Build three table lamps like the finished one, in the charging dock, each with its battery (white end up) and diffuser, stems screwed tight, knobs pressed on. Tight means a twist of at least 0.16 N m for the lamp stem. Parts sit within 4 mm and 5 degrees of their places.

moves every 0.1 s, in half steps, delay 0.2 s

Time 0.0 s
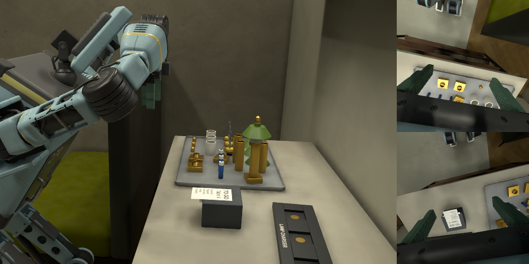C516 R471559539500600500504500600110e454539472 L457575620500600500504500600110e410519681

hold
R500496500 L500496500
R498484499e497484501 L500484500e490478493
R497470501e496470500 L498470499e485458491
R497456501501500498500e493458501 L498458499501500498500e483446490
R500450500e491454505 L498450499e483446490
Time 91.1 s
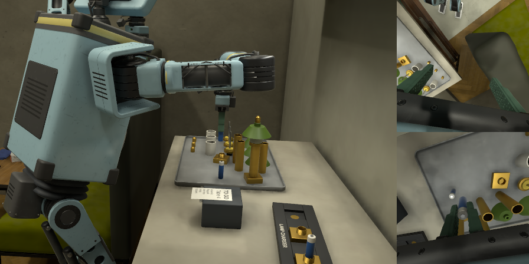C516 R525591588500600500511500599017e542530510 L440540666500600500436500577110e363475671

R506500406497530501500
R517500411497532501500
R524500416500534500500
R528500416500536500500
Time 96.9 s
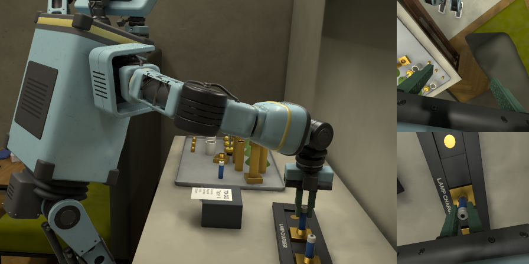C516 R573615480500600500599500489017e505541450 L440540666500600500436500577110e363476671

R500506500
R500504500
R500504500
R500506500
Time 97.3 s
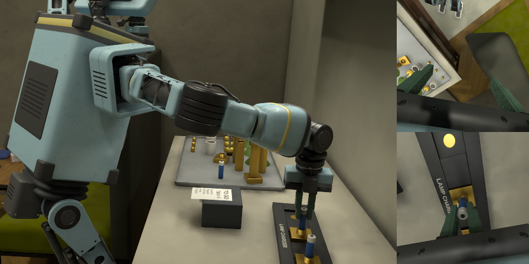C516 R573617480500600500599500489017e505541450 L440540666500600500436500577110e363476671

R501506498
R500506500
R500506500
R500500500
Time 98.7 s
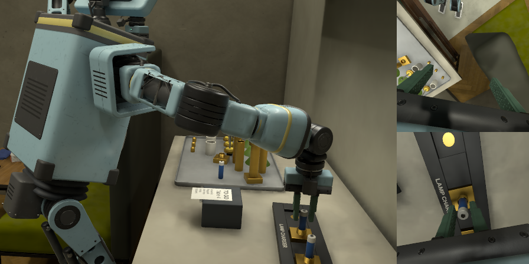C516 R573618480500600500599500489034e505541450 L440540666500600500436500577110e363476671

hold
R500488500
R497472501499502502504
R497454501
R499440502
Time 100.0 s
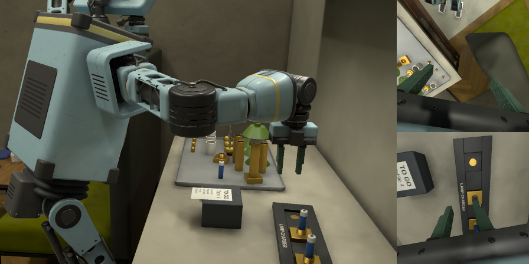C516 R560590496500600500599500510041e501540447 L440540666500600500436500577110e363475671

R439490584502464501500
R439488584501462503503
R440488587501462503500
R445492589500464500503
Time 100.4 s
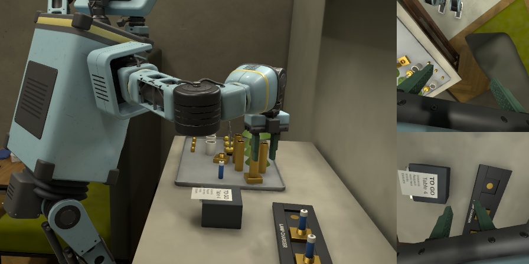C516 R547588514500600500593500537042e505540450 L440540666500600500436500577110e363475671

R451492592502464501500
R455492592501464503500
R458492595502464501500
R461494599502464501503
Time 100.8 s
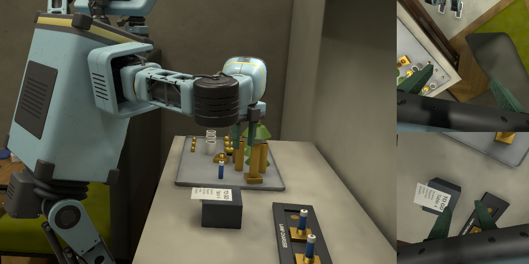C516 R536586534500600500579500561045e517537459 L440540666500600500436500577110e363475671

R464494600500464500500
R473494602500464500500e566476599
R479494603502464501500
R483492602502464501503
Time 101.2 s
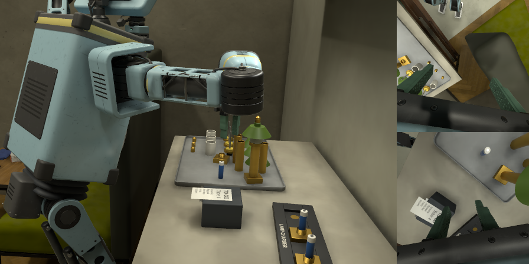C516 R528584555500600500560500580048e532533478 L440540666500600500436500577110e363476671

R486490602502464501500
R490494601500464500500
R500496604500464500500
R510500602502466501500
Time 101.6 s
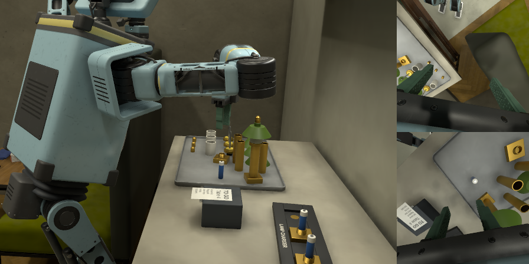C516 R525583577500600500536500593051e540529502 L440540666500600500436500577110e363476671

R522502600502474501500
R532502597501484498504e501494589
R543506593501486498500
R553506591503486499497
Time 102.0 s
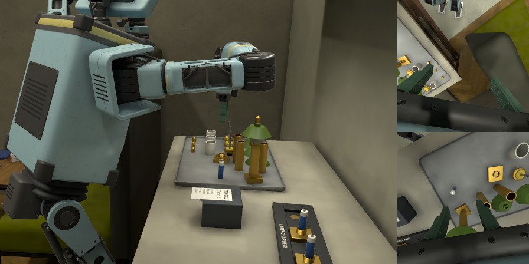C516 R529583599499600499517501598055e542529523 L440540666500600500436500577110e363476671

R557510586502488501500
R555510581501490498500
R546522568501490498500
R536534550501492498500
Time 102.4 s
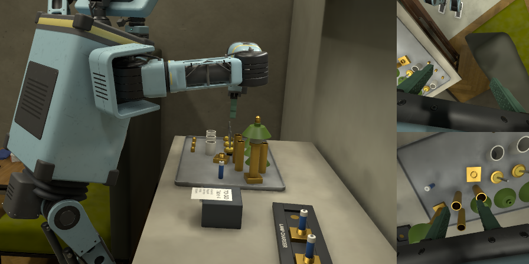C516 R540585618499600500508500600052e540530541 L440540666500600500436500577110e363476671

R524546529
R514550513
R507542503
R504528500
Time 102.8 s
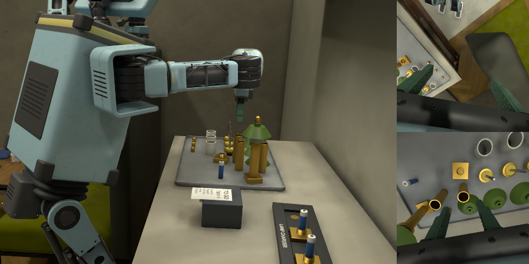C516 R545594626499600500504500600052e537535549 L440540666500600500436500577110e363476671

R502514501
R500506500
hold
hold
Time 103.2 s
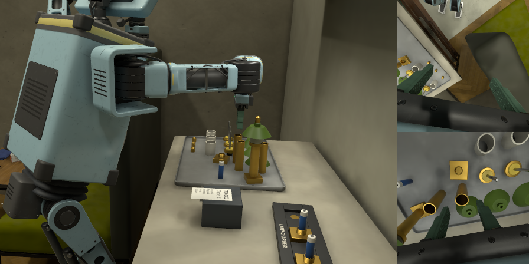C516 R545598626500600500504500600052e537537549 L440540666500600500436500577110e363476671

R503500499500500500503
R501504498
R500510500500500500496
R500512500
R500512500
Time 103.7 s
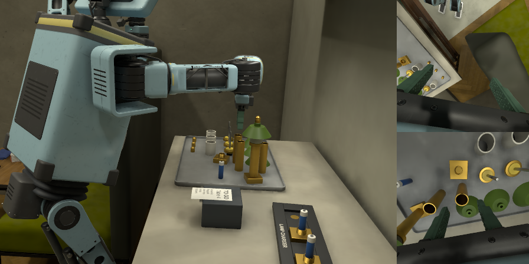C516 R545598626500600500504500600055e538538549 L440540666500600500436500577110e363476671

R501512498
R501514498
R500512500
R498512499500500500503
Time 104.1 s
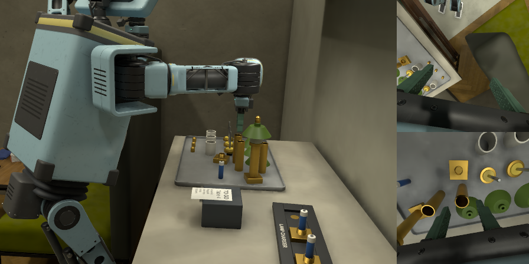C516 R545601626500600500504500600051e538539549 L440540666500600500436500577110e363476671

R498512499
R501512498500500500496
R502512501
R500512500e497498501
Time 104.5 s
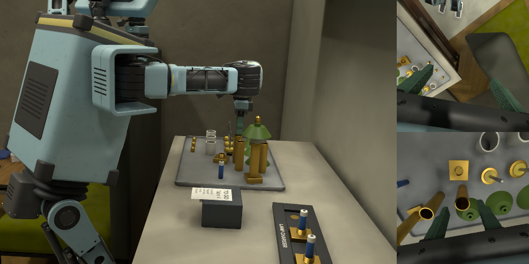C516 R545604625500600500504500600051e538540549 L440540666500600500436500577110e363476671

R498512499
R500510500
R500514500
R500510500500500500503
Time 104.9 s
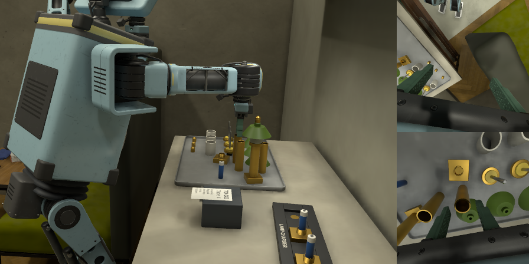C516 R545606625500600500504500600049e537541549 L440540666500600500436500577110e363475671

R500510500
R500512500501500498495
R500512500
R500512500500500500500
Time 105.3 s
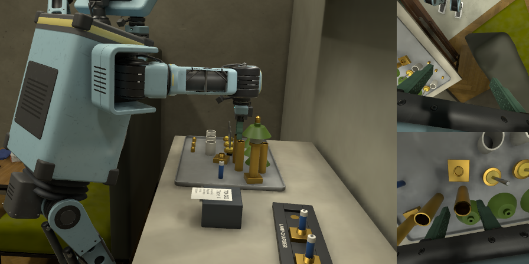C516 R545608625500600500504500600052e537542550 L440540666500600500436500577110e363476671

R500512500
R498512499
R498512499
R500512500500500500503
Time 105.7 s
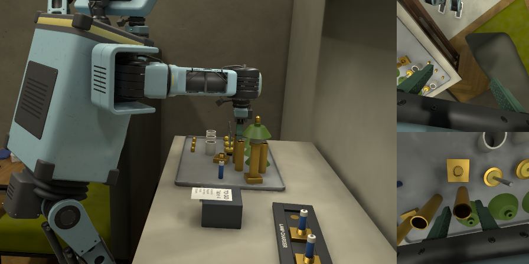C516 R545611625500600500504500600047e537543550 L440540666500600500436500577110e363476671

R500508500
R500504500500500500496
R500500500
hold
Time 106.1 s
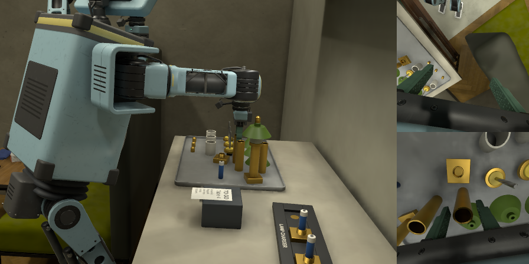C516 R545613625500600500504500600049e537544550 L440540666500600500436500577110e363476671

hold
hold
R500500500500500500492
hold
R500500500500500500492
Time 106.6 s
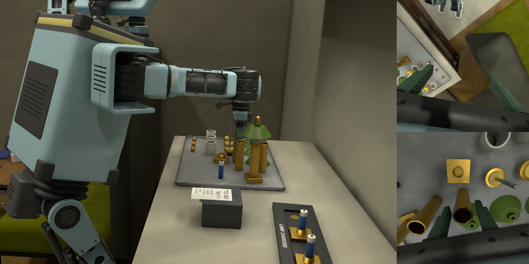C516 R545613625500600500504500600038e537544550 L440540666500600500436500577110e363476671

hold
R500500500500500500492
hold
hold
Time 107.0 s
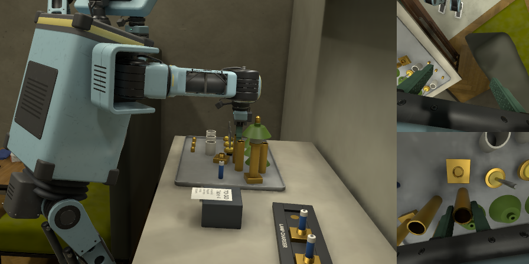C516 R545613625500600500504500600032e537544550 L440540666500600500436500577110e363476671

hold
R500486500
R502470501
R503452499
R501442498
R500426500
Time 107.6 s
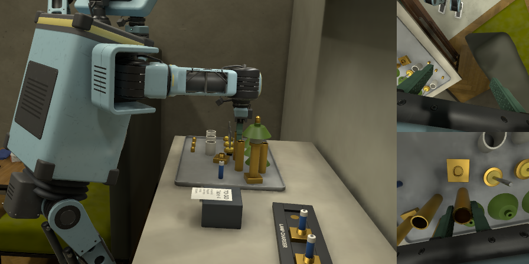C516 R545608625500600500504500600032e537541549 L440540666500600500436500577110e363476671

R499414502
R499404502
R497404497
R486414474500502500500
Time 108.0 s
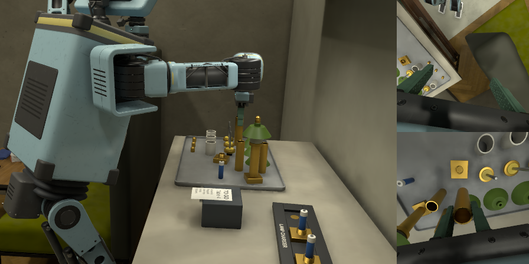C516 R545590625500600500504500600032e537533548 L440540666500600500436500577110e363475671

R473430448500506500500
R459460426500508500500
R452482414499510502500e515484416
R448492408499512502500
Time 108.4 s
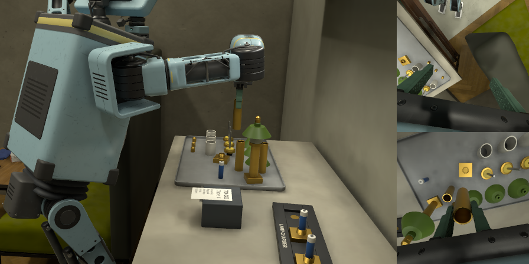C516 R540575616501600501508499600032e540526538 L440540666500600500436500577110e363476671

R448494408499512502500
R452498405499512502500
R459496404499512502500
R471498401499516502500
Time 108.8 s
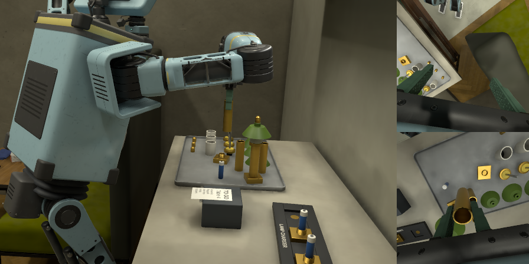C516 R529574596500600501516499599032e542525519 L440540666500600500436500577110e363475671

R483502399497522501500
R496500399497526501500e480504400
R509498400500528500500
R519500403500530500500
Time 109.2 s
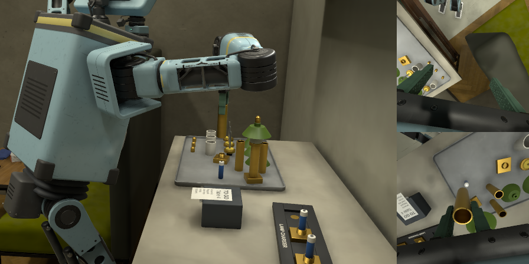C516 R526573574500600500531500595032e539526499 L440540666500600500436500577110e363475671

R526502402499532502500
R527502400499532502500
R525500399498530499500
R527500400498528499500
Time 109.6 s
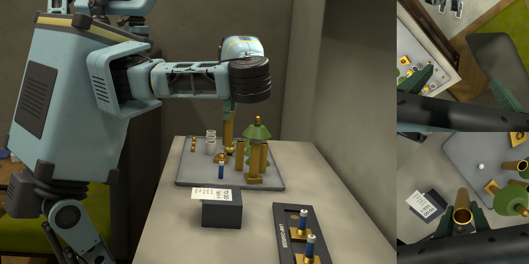C516 R530573553500600501552500586032e530531477 L440540666500600500436500577110e363475671

R530502402500530500500
R531504404500530500500
R532504402498530499500e436528439
R536504404498530499500
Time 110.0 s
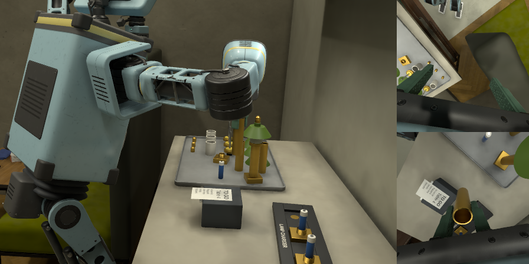C516 R537574532500600501569499572032e516536459 L440540666500600500436500577110e363475671

R535506406500530500500
R535504406500530500500e445522461
R536508404500530500500
R537510407500530500500
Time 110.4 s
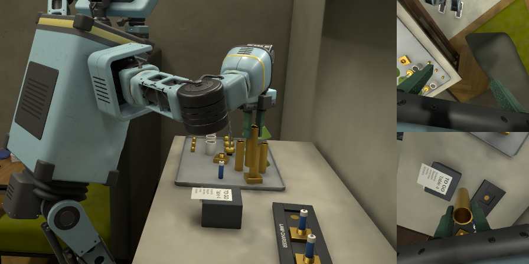C516 R544575511500600501584500555032e503541449 L440540666500600500436500577110e363476671

R538514405497530501500e457494478
R538510408498530499500e463480480
R538508408498530499500
R539506406501530498500
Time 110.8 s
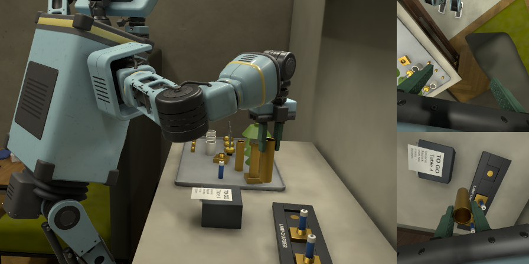C516 R552578491499600500594501535032e494541444 L440540666500600500436500577110e363476671

R538510405500530500500
R538506408498530499500
R539506410498528499500e504502502
R535506419498524499500
